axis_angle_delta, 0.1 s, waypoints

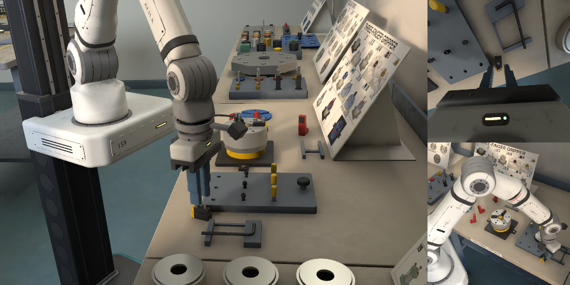R 529 -188 53, 0 0 -100, 14 -99 0, 24. Base. Camera 981 -771 468, -53 75 -39, 83 56 -5

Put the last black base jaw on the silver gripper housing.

position: 0.0 0.0 -1.1; rotation: 0.14 0.08 0.99 0.8
base: 0.1 0.0 0.0
